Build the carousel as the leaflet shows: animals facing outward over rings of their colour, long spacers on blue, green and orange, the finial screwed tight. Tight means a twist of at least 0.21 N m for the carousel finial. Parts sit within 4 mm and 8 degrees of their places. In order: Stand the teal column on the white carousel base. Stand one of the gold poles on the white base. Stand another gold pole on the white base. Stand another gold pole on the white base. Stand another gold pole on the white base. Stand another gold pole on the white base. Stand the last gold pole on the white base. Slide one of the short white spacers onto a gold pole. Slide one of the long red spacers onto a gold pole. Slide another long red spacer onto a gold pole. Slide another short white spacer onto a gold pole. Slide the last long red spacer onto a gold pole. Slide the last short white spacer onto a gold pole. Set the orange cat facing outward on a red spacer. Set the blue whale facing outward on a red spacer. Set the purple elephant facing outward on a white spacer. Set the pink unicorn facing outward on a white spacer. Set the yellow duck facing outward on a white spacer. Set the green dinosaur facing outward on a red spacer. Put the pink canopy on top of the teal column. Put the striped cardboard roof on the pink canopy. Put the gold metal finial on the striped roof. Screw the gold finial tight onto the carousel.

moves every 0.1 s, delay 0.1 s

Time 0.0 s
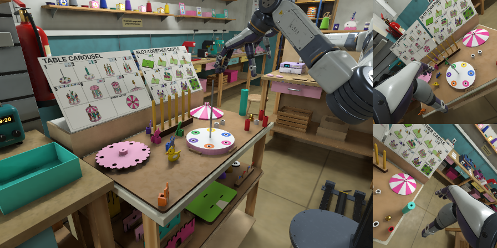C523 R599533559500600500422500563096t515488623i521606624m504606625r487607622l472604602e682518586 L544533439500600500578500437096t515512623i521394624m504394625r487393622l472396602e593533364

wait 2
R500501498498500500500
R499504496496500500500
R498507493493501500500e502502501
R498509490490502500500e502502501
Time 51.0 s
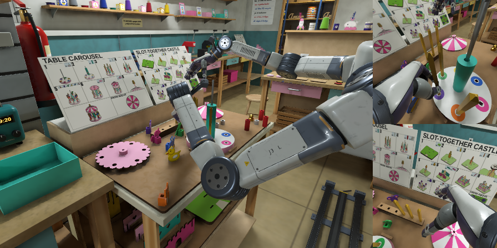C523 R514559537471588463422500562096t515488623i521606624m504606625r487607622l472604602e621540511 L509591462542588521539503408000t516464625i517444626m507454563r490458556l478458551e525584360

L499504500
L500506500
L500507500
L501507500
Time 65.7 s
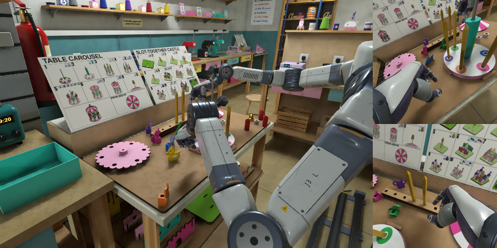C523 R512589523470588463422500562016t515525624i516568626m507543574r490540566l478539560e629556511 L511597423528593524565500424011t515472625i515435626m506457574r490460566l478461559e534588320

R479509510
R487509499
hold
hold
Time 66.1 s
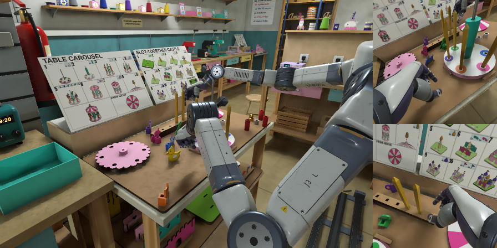C523 R505591527471588462421501561016t515525624i516568626m507543574r490540566l479539559e617554505 L511597423528593524565500424011t515472625i515435626m506457574r490460566l478461559e534588320

hold
hold
hold
R493508490
R486515481
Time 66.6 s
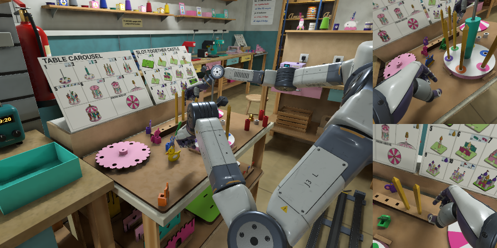C523 R505591527471588463421500562016t515525624i516568626m507543574r490540566l479539559e617554505 L511597423528593524565500424011t515472625i515435626m506457574r490460566l478461559e534588320

R482519476
R485516481
R491510488
R497504495
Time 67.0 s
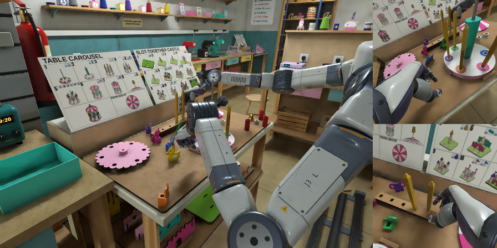C523 R499597520471588463421500562016t515525624i516568626m507543574r490540566l479539559e613556502 L511597423528593524565500424011t515472625i515435626m506457574r490460566l478461559e534588320

hold
hold
hold
Rt500504500i500494500
hold
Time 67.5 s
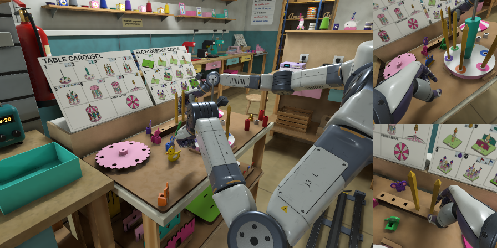C523 R498598518471588463421500562016t515525624i516568626m507543574r490540566l479539559e612557501 L511597423528593524565500424011t515472625i515435626m506457574r490460566l478461559e534588320

Rt500504500i500494500
Rt500504500i500494500
Ri500494500
Rt500503500i501494500
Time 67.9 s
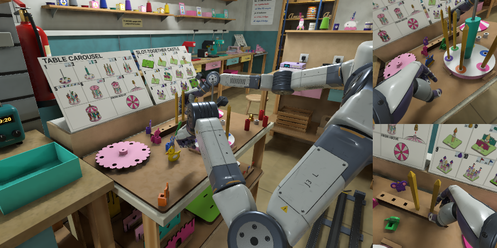C523 R498598519471588463421500562009t515529624i516562626m507543574r490540566l479539559e612557501 L511597423528593524565500424011t515472625i515435626m506457574r490460566l478461559e534588320

Rt500504500i501493500
Ri501494500
Rt500504500i501494499
Rt500502499
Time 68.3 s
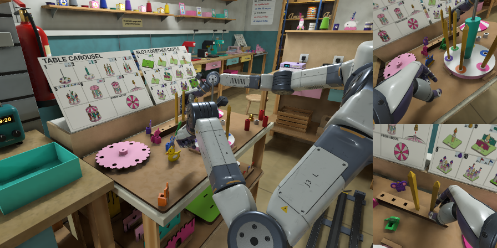C523 R498598519471588463421500562002t515533624i516555627m507543574r490540566l479539559e612557501 L511597423528593524565500424011t515472625i515435626m506457574r490460566l478461559e534588320

Rt500507498i501491497m500500498r500500498l500500498
Rt500509497i501490496m500500497r500500497
R500493500t500510497m500500497l501500497
R500480500t501510497m500500497r500500497
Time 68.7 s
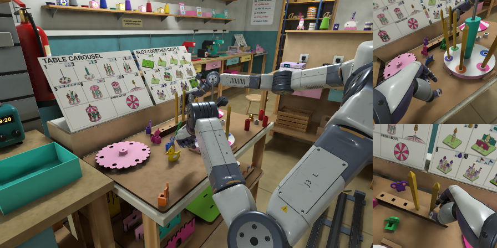C523 R498598519471588463421500562001t515533624i516553626m507543572r490540565l479539558e612557501 L511597423528593524565500424011t515472625i515435626m506457574r490460566l478461559e534588320

R506467495500495500500i502490497m500500497r500500497l501500498
R517461485500486500500m500500497l500500498e516486516
R531465473500477500500m500500497r500500497l500500498
R544475463500471500500
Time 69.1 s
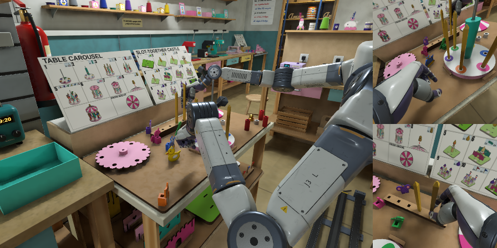C523 R501588516474588461417500556000t515534624i517554626m507543568r490540561l479539555e615553504 L511597423528593524565500424011t515472625i515435626m506457574r490460566l478461559e534588320

R551488456500468500500m500500497r500500497l500501498
R554495453500466499500
R554499452499466499500
R554503451499466499500m500501498r500501498l500501498e527510507
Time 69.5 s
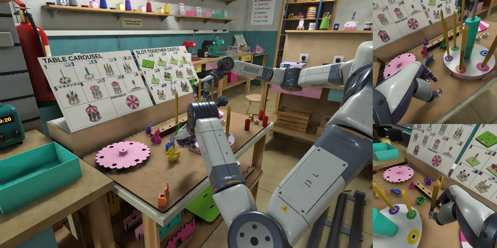C523 R519581501490589455402500520000t515534624i517554626m507543565r491540558l479540553e628555511 L511597423528593524565500424011t515472625i515435626m506457574r490460566l478461559e534588320

R551507454499468500500e523509505
R545510460499471500500
R535514469499476499500t502509498m500501499r499502499l500501499
R523519478499482499500
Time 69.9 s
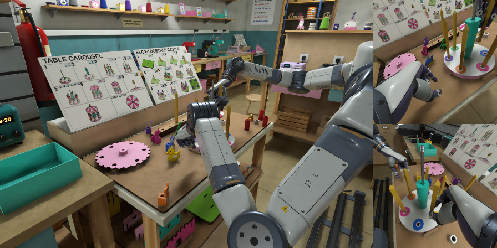C523 R539583483509589455402500479000t515534624i517554626m507544563r491541557l478541551e638559513 L511597423528593525565500424011t515472625i515435626m506457574r490460566l478461559e534588320

R513517487499488499500
R505510494
hold
hold
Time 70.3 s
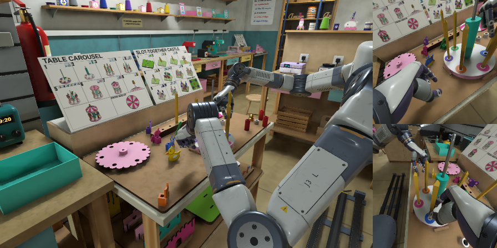C523 R546588477518588457407500462001t515533624i517554626m507545563r490542556l478542551e639562512 L511597423528593524565500424011t515472625i515435626m506457574r490460566l478461559e534588320

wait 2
R499501500500501500500
R499504500500503500500
R499506500499505500500
R499507501499506500500
